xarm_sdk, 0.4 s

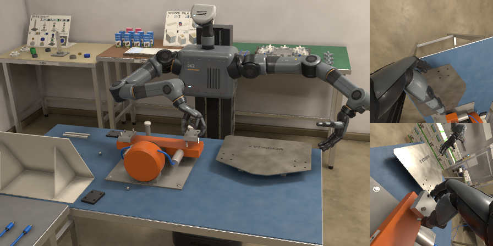R 495 37 143, 33 2 -94, -3 100 1, 54, tips 17 8 124, 26 78 125, 6 78 124, -14 43 56. L 437 580 160, 41 -88 -26, 11 -24 97, 96, tips 17 13 122, 29 -106 123, 6 -107 125, -18 -107 121. Base. Camera 2175 515 990, -87 -27 -41, -28 96 -3
right.set_servo_cartesian([494.6, 37.3, 142.8, 179.2, 19.6, -178.4])
right.set_gripper_position(477)
right.move_thumb(17.0, 7.7, 123.7)
right.move_index(26.4, 78.2, 125.2)
right.move_middle(5.6, 77.9, 124.4)
right.move_ring(-13.6, 43.1, 56.1)
left.set_servo_cartesian([436.6, 580.0, 159.6, 105.1, -0.3, 24.9])
left.set_gripper_position(850)
left.move_thumb(17.0, 12.7, 121.9)
left.move_index(29.1, -106.0, 123.5)
left.move_middle(5.6, -107.0, 124.6)
left.move_ring(-18.0, -107.0, 121.0)
base.move(0.0, 0.0, 0.0)

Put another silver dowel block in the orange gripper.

right.set_servo_cartesian([496.0, 39.1, 143.0, 179.2, 19.6, -178.5])
right.set_gripper_position(347)
right.move_thumb(20.2, 39.4, 118.6)
right.move_index(25.4, 61.7, 122.5)
right.move_middle(5.6, 63.3, 120.8)
right.move_ring(-13.5, 43.1, 56.0)
left.set_servo_cartesian([436.5, 579.8, 159.8, 105.1, -0.3, 24.9])
left.move_thumb(16.8, 12.6, 122.0)
left.move_index(29.1, -105.9, 123.5)
left.move_middle(5.6, -106.9, 124.6)
